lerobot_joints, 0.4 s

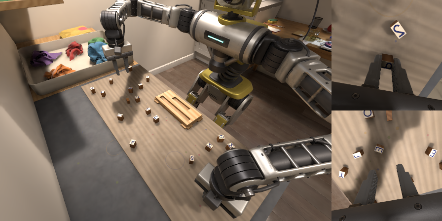R joints 103 58 -96 110 -81 93 -31, 414 -250 126, 0 0 -100, 99 -13 0, 35. L joints 86 62 -92 92 88 -85 36, 468 348 35, 0 0 -100, -11 99 0, 19. Torso joints 328. Base. Camera 640 348 513, -43 -53 -73, -78 62 2
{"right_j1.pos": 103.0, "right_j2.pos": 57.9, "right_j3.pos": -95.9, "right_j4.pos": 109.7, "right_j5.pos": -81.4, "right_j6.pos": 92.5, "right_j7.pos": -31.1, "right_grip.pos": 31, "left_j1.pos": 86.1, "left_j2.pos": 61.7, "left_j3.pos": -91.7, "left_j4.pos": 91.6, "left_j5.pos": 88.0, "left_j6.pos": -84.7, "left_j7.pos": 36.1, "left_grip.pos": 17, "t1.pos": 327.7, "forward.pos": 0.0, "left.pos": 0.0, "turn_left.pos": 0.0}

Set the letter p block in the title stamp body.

{"right_j1.pos": 103.0, "right_j2.pos": 57.9, "right_j3.pos": -95.9, "right_j4.pos": 109.7, "right_j5.pos": -81.4, "right_j6.pos": 92.5, "right_j7.pos": -31.1, "right_grip.pos": 31, "left_j1.pos": 87.4, "left_j2.pos": 61.9, "left_j3.pos": -90.9, "left_j4.pos": 91.8, "left_j5.pos": 88.7, "left_j6.pos": -86.6, "left_j7.pos": 36.1, "left_grip.pos": 0, "t1.pos": 327.9, "forward.pos": -0.1, "left.pos": -0.1, "turn_left.pos": 0.0}
